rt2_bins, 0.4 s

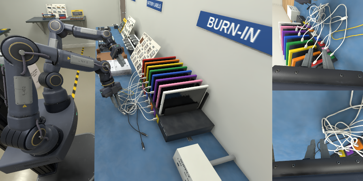R 457 -74 83, 23 -40 -88, 86 50 0, 12. L 539 189 199, 36 -70 -61, -28 55 -79, 24. Base. Camera 432 -585 607, 20 74 -64, 97 -24 1

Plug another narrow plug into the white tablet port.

0 128 128 128 128 128 128 239 128 128 128 128 128 128 200 128 128 128
